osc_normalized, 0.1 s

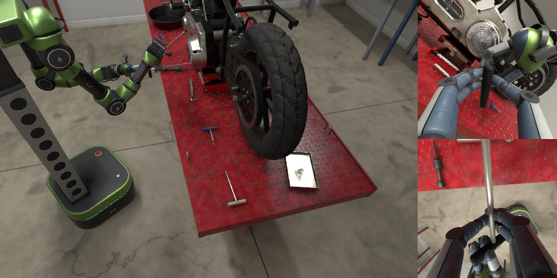R 572 -170 965, 13 22 -97, -48 -84 -26, 0, tips 0 -1 143, 12 4 146, -12 5 145. L 529 -143 986, 87 -50 0, -38 -67 64, 9, tips 0 13 143, 12 -12 146, -12 -14 145. Base. Camera -165 -1317 1906, 47 46 -76, 72 -70 2

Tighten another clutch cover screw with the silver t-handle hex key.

[0.000, 0.000, 0.000, 0.000, 0.000, 0.000, 1.00, 0.000, 0.000, 0.000, 0.000, 0.000, 0.000, 0.000, 0.000, 0.000, -0.005, -0.011, 0.009, 0.097, -0.053, 0.001, 1.00, 0.000, 0.000, 0.000, 0.000, 0.000, 0.000, 0.000, 0.000, 0.000, 0.000, 0.000, 0.000]
